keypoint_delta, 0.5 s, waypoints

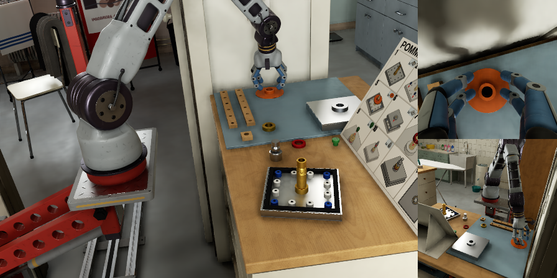R 156 559 1375, 6 94 33, 99 -1 -17, 46, tips 18 -31 146, 18 31 147, -18 31 147, -18 -31 147. Base. Camera 600, -5 48 87, 99 11 0

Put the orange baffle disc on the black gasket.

R500509500504501500495501501t500503500i500496500m500496500r500503500 B500500500
